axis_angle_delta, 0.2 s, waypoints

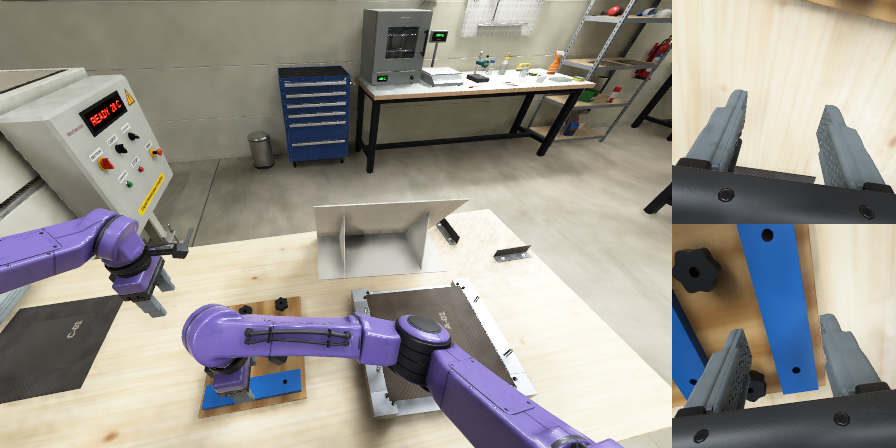R 317 170 80, 0 -1 -100, -99 -10 1, 56. L 473 379 150, 0 0 -100, -99 -14 0, 57. Base. Camera 133 -3 670, 74 -4 -67, -6 -100 0

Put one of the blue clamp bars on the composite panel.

right position: 0.0 0.1 -1.1; rotation: 0.79 -0.28 0.54 0.6
left position: 0.0 -0.1 0.0
base: 0.0 0.0 0.0
